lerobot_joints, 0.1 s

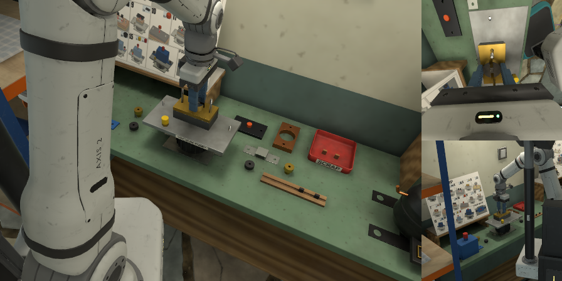R joints -65 14 112 0 54 -87, 256 413 154, 0 0 -100, -48 -88 0, 39. Torso joints 455. Base. Camera 206 -188 648, 11 68 -72, 99 -8 8
{"j1.pos": -64.7, "j2.pos": 14.1, "j3.pos": 111.8, "j4.pos": -0.1, "j5.pos": 53.9, "j6.pos": -86.9, "grip.pos": 35, "t1.pos": 455.0, "forward.pos": 0.0, "left.pos": 0.0, "turn_left.pos": 0.0}

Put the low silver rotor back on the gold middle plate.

{"j1.pos": -64.7, "j2.pos": 14.1, "j3.pos": 111.8, "j4.pos": -0.1, "j5.pos": 53.9, "j6.pos": -86.9, "grip.pos": 46, "t1.pos": 455.0, "forward.pos": 0.1, "left.pos": 0.0, "turn_left.pos": 0.0}
